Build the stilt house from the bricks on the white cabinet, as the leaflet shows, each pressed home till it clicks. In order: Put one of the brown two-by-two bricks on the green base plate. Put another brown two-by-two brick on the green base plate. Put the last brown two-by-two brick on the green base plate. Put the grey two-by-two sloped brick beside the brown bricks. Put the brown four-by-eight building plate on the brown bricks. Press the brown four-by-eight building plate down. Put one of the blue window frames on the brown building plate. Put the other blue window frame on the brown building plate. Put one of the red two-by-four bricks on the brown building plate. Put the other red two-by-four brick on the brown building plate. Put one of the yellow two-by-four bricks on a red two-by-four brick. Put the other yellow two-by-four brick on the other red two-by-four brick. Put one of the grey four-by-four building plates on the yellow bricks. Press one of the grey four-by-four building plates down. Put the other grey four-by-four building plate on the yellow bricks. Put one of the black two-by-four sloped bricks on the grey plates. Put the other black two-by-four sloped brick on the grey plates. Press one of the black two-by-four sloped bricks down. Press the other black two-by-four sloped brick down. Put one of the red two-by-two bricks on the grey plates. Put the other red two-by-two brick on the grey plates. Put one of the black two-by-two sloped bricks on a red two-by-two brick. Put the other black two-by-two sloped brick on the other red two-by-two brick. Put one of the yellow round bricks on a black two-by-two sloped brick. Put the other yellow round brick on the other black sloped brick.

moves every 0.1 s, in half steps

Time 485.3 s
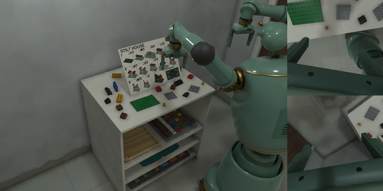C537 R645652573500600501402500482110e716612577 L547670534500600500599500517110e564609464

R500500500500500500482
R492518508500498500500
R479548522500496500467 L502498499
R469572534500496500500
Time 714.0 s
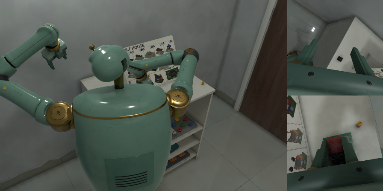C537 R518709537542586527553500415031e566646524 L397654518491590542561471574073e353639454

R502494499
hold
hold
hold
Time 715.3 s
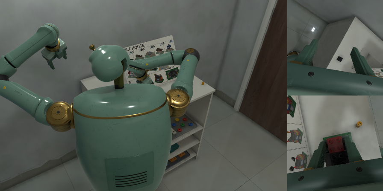C537 R519708537542587526553500415040e566645524 L397654518491590542561471574073e353639454

hold
hold
hold
R487474499497500503500
R469452499496500506500
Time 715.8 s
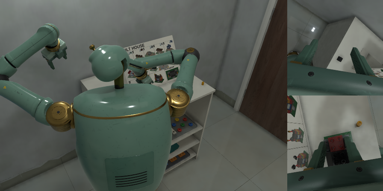C537 R517705537540588525553500415040e566644523 L397654518491590542561471574073e353639454

R437462495494500511500
R410488494489500516509
R395504494488500518500
R392510493488502518500
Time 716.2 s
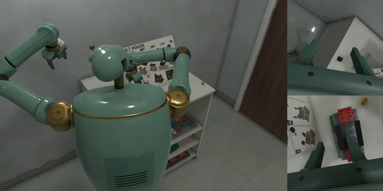C537 R498702536531593519553500415049e555645526 L397654518491590542561471574073e353639454

R393510491488502518500
R391510492489500520500
R391512492489500520500
R393516491489500520500
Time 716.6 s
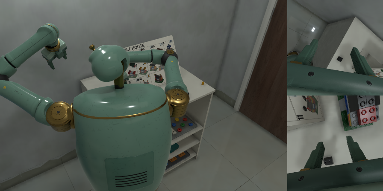C537 R476704534519598511552499415049e540651529 L397654518491590542561471574073e354639454

R396522492489500520500
R401532494489500520500
R414550494491500519500
R430564496491500519500
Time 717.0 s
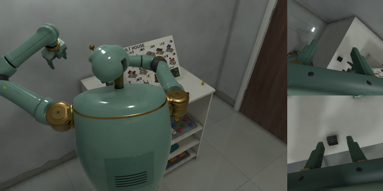C537 R457712533506600503552499415049e526660528 L397654518491590542560471574073e354639454

R456566495492500517500
R479556496494500511500
R493534499
hold
